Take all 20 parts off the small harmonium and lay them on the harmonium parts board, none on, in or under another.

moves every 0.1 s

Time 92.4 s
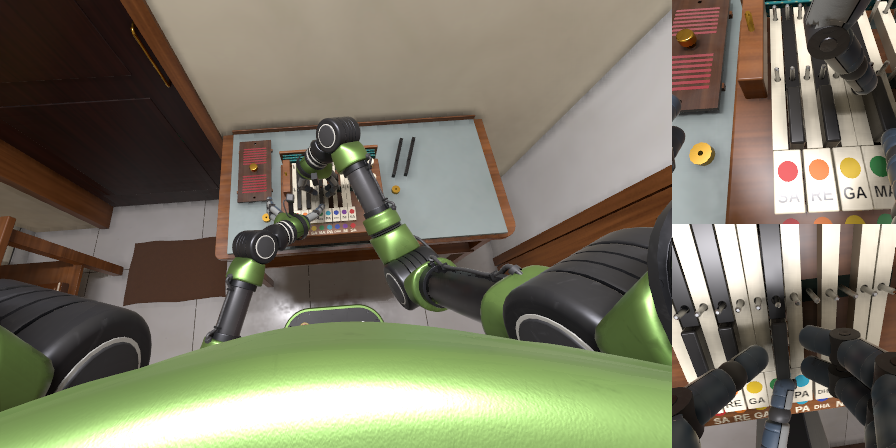C569 R486690349510599495599491509020t500481645i512518646m488518647e537649279 L468693338495565576599511498126t500575645i512426646m488426646e435649212

hold
R501506500
R501512500
R501515499
R501514498
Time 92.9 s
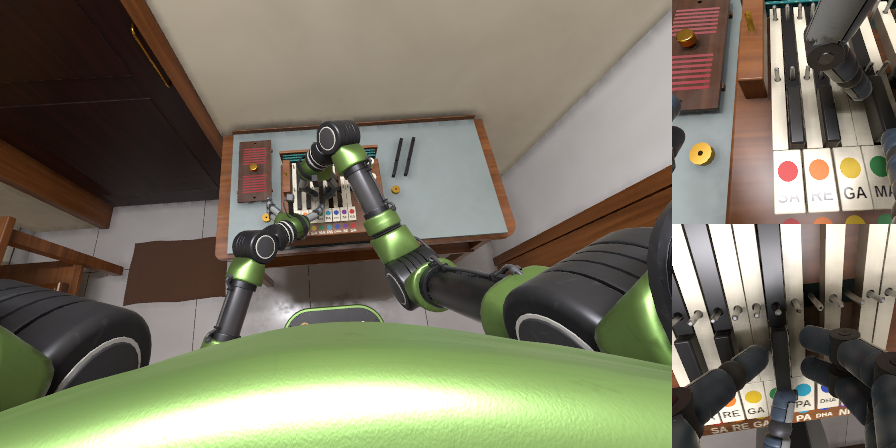C569 R486693350510599495599491509020t500481645i512518646m488518647e538649279 L468693338495565576599511498126t500575645i512426646m488426646e435649212

R501510498
R501507499
Lt500496502
hold
hold
R500500499t500503500i500497500m500495499
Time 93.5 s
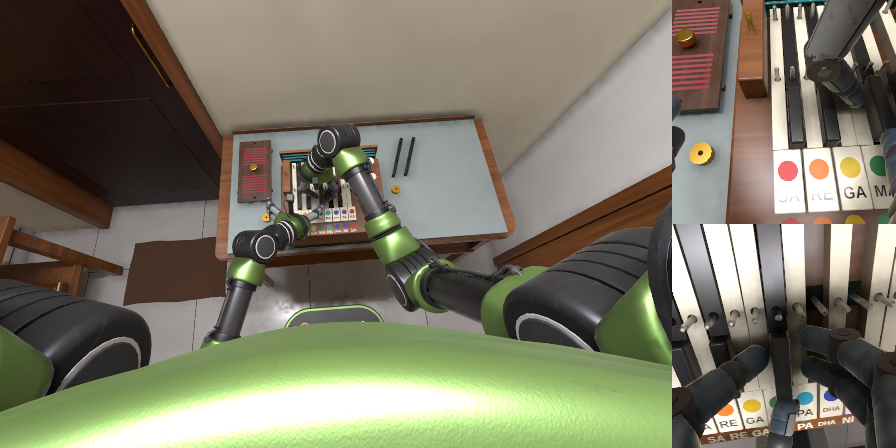C569 R486696350510599495599491509020t500481645i512518646m488518647e538649278 L468693338495565576599511498126t500575646i512426646m488426646e435649213

R499500499t500504500i500496500m500494499
Rm500494500
Rt500499500i500496500m500495500
Ri500496500
Ri500496500
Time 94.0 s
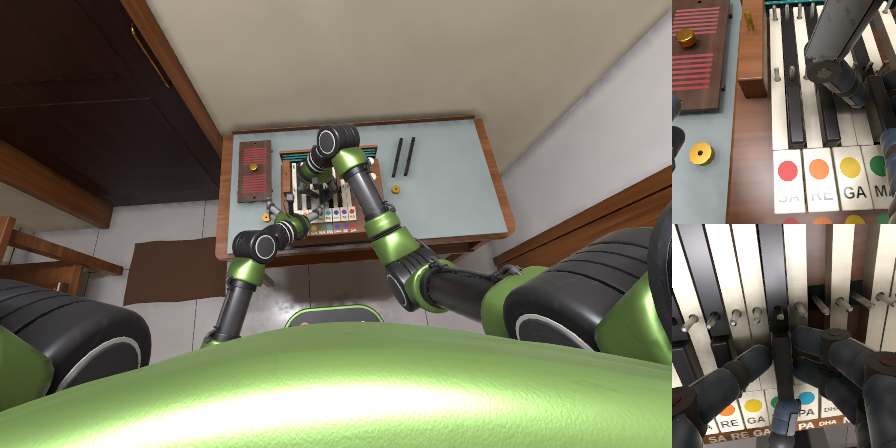C569 R486696349510599495599491509011t500483645i512513646m488511647e538649278 L468693338495565576599511498126t500575646i512426646m488426646e435649212

Rt500502500i500499500m500498499
Rt500511496i500494497m500492496 L500499501
R500500498504500501500t500520491i500486494m500484493 L501498497
R501499497508500501500t500526486i500480490m500478489 L500497492
R501495496510500501500t500524487 L493496487t500497501
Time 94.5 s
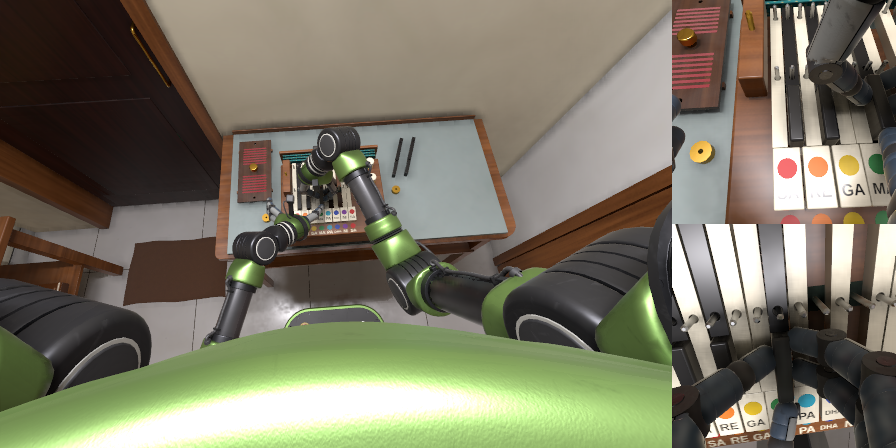C569 R486696349509600497599491509005t500487644i512510645m488510646e539650276 L468692338494565576599511498126t500574646i512426646m488426646e434648211

R501489496509500501500 L484496484
R501480497 L476496486t500501499
R501473499502500500500 L473498490t500503498
R500472500499500500500m500478489 L478501497t500503499
R500475501497500500500 L486504502
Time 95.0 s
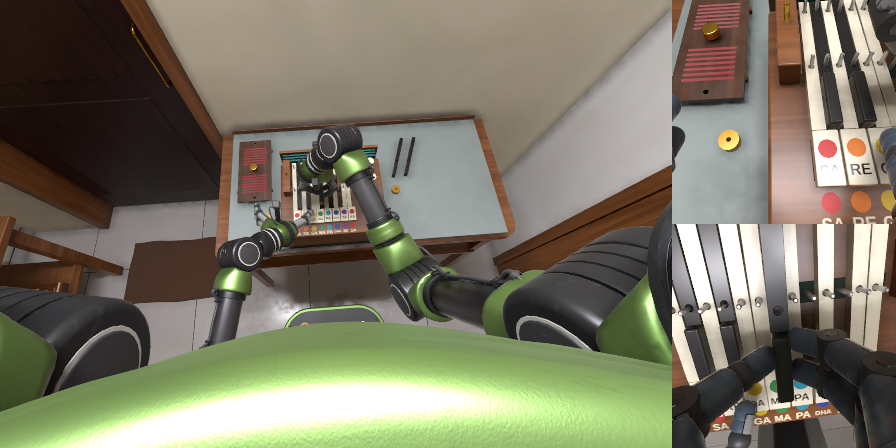C569 R486688349509600504599491508005t500487643i512510645m488510646e540651274 L460692334494565576599511499126t500575646i512426646m488426646e438646206

R500483501
R500490500
hold
hold
hold
